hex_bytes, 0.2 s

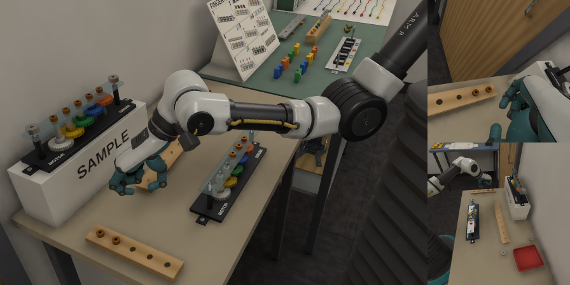R -142 504 519, 1 100 0, -96 1 -27, 14, tips 17 27 106, 17 67 108, 6 44 74, -10 41 66, -21 39 60. Base. Camera 608, 0 59 81, 100 0 0

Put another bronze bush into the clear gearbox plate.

8BF97D7F28008007F5DAA800800800800800800800800800800800800800800800800800800
